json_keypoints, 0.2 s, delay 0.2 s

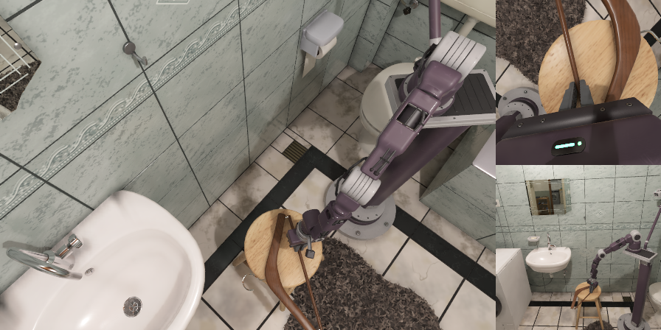R 403 270 468, 7 15 -99, 98 17 10, 10. Camera 559 467 1658, 1 -41 -91, -100 5 -3
{"arm": {"points": [394.1, 252.4, 586.0, 388.0, 267.6, 466.2, 417.7, 272.6, 469.2]}}

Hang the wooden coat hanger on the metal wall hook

{"arm": {"points": [342.4, 251.5, 584.5, 344.0, 267.9, 465.2, 364.1, 265.4, 466.8]}}
